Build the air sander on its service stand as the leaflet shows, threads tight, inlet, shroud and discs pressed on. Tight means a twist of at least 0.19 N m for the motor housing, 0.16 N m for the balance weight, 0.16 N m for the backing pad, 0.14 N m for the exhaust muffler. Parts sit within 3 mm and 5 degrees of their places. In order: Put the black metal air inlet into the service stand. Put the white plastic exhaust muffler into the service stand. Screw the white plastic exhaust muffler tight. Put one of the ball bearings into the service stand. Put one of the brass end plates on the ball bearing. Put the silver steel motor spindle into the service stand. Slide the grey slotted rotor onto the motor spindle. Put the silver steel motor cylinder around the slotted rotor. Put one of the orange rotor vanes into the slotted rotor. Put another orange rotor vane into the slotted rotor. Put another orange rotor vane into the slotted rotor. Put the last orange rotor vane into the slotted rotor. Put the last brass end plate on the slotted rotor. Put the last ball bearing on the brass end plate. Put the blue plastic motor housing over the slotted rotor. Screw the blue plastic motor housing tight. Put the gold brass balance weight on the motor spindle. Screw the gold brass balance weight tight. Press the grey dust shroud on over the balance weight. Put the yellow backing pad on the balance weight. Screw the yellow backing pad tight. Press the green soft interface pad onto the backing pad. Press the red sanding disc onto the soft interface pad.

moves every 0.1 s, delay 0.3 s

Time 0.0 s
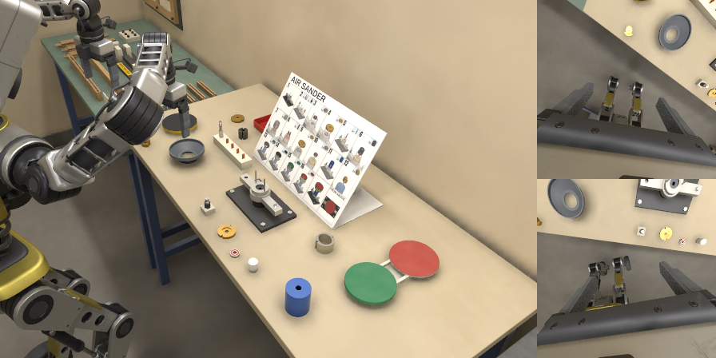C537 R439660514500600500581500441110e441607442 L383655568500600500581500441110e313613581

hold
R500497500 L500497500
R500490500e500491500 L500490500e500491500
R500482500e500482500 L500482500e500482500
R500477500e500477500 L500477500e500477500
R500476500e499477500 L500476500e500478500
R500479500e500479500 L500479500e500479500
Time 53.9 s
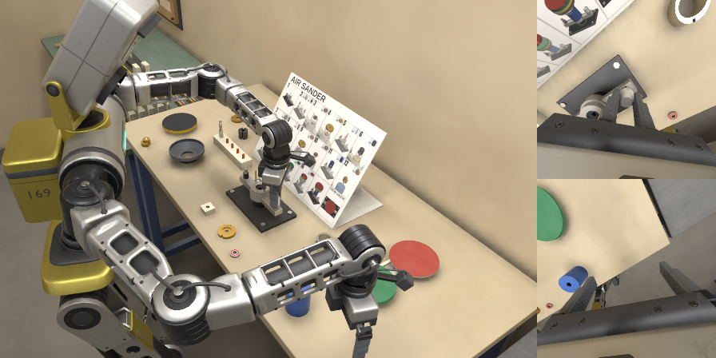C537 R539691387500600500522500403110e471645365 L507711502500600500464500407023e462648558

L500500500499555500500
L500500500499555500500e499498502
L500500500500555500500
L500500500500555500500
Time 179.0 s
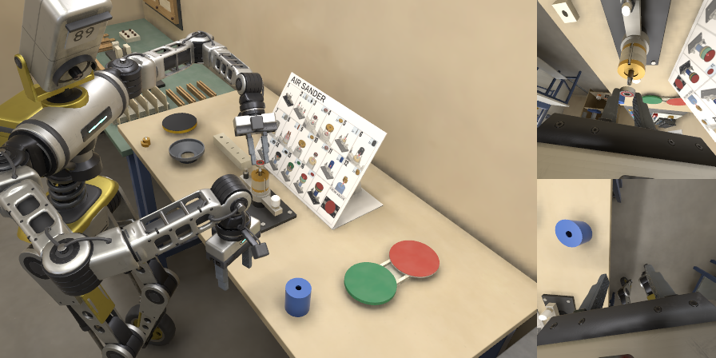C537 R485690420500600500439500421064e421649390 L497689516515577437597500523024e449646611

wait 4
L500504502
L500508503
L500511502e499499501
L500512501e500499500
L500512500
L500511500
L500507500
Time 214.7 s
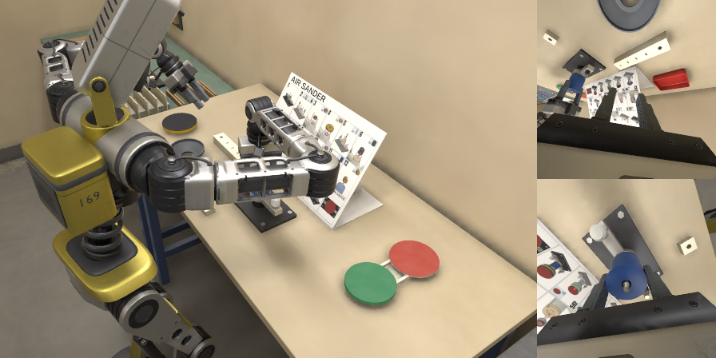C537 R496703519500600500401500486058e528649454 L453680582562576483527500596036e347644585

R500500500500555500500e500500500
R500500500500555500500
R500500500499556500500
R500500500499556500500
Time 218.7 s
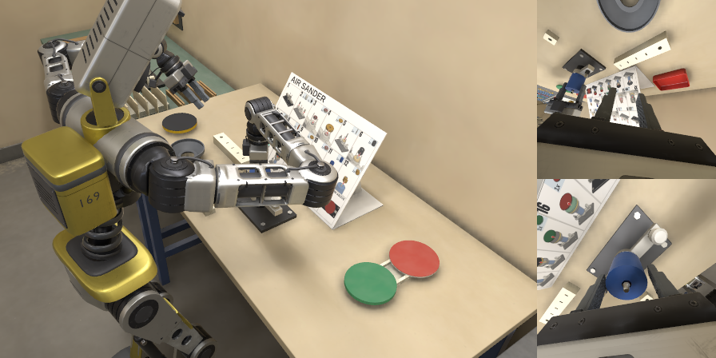C537 R496703519500600500506500400071e527655454 L453680582562576483527500596036e347644585

R500500500500448500500e501493500
R500500499500448500500
R500500500500448500500
R500500500500448500500
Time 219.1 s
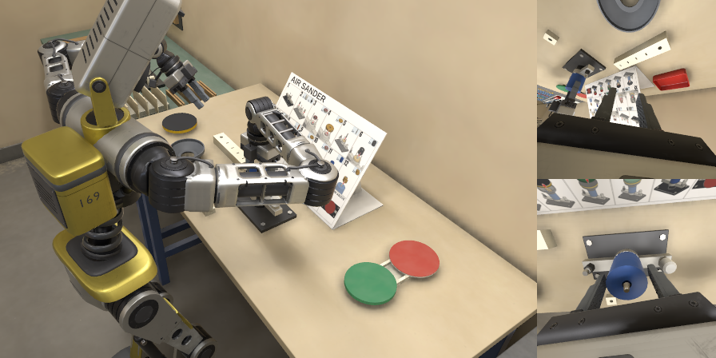C537 R496703519499600500574501433071e527654454 L453680582562576483527500596036e347644585

R500500500500447500500
R500500500500447500500
R500500500500448500500
R500500500500448500500e501495499
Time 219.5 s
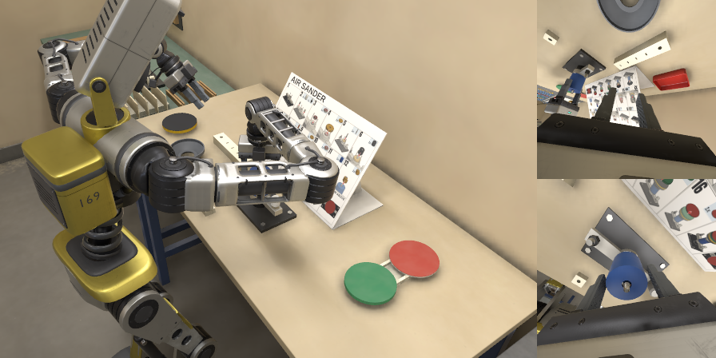C537 R496703519500600500599500514071e528652454 L453680582562576483527500596036e347644585

R500500500500448500500
R500500500500448500500
R500500500500448500500
R500500500500448500500
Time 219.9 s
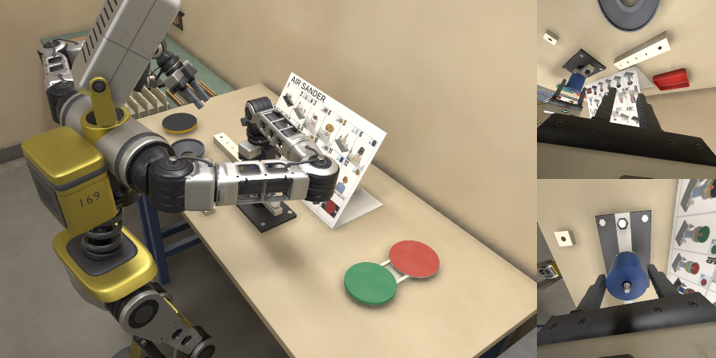C537 R496703519500600500568500573071e528651454 L453680582562576483527500596036e347644585

R500500500500448501500e500496501
R500500500500448501500
R500500500501448500500
R500500500501448500500
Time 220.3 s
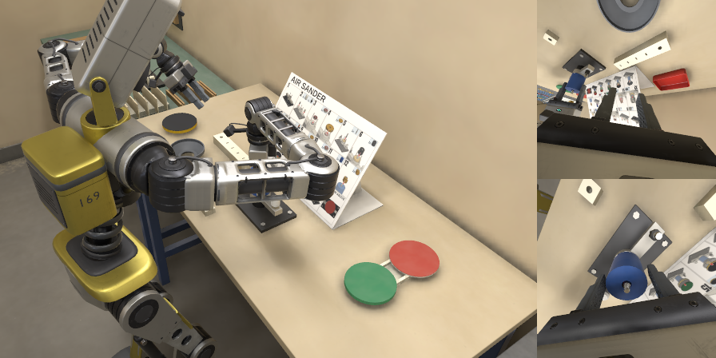C537 R496704519500600500497500600071e528651454 L453680582562576483527500596036e347644585

R500500500500448500500
R501500500500456500500e500495501
R500500500500475500500
R500499500
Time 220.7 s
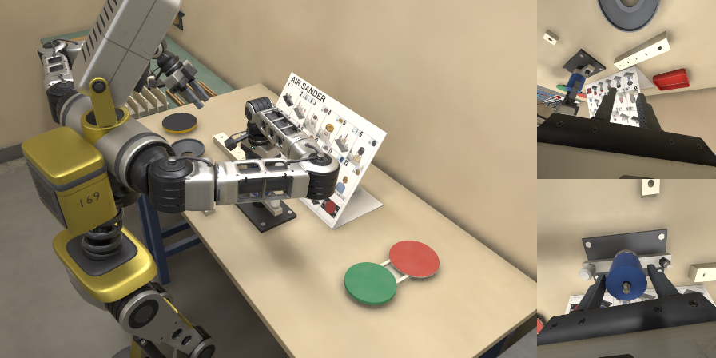C537 R496704519500600500422500562071e528650454 L453680582562576483527500596036e347644585

hold
hold
R500500500500501500483
hold
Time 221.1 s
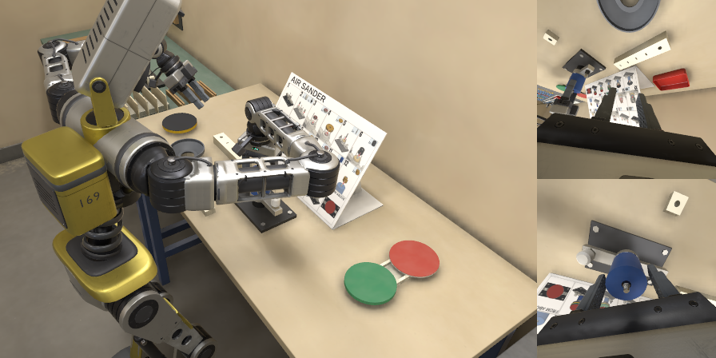C537 R496703519500600500410500543071e528648454 L453680582562576483527500596036e347644585

R500500500500500500500
hold
R500500500500508500500
R500500500500528500500
R500500500500545500500
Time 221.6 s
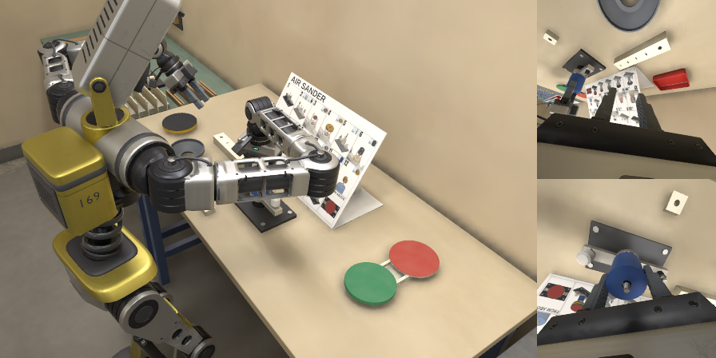C537 R496703519500600500410500544058e528648454 L453680582562576483527500596036e347644585

R500500500500551500500
R500500500500552500500
R500501500500552500500
R500501500500552500500e499500502
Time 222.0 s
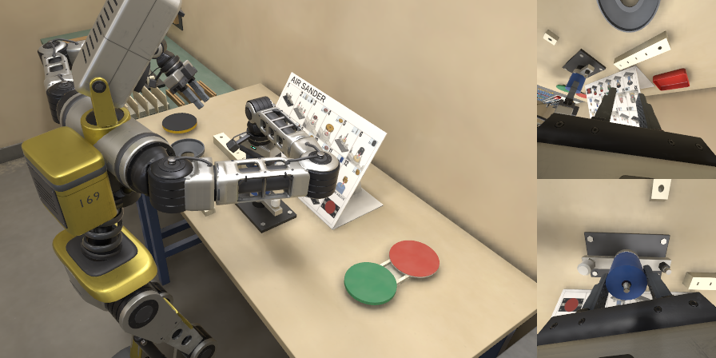C537 R496703519500600500432500573058e528649454 L453680582562576483527500596036e347644585

R500501500500552500500
R500501500500552500500
R500501500499553500500
R500501500499553500500
